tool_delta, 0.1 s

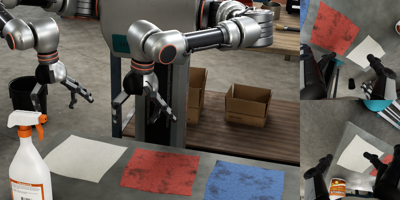R -272 702 1345, 10 99 -3, 96 -8 26, 80, tips 0 -55 145, 23 102 129, 0 43 146, -23 102 129. L -26 648 1176, -9 100 4, -96 -8 -26, 81, tips 0 54 145, 23 -99 132, 0 -44 147, -23 -99 132. Camera 1604, 1 45 89, 100 -1 0

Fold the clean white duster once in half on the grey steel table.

R482499513498497482482t500509500i500500500m500488500r500500500 L481519524497497482481t500491500i500497497m500512500r500497497
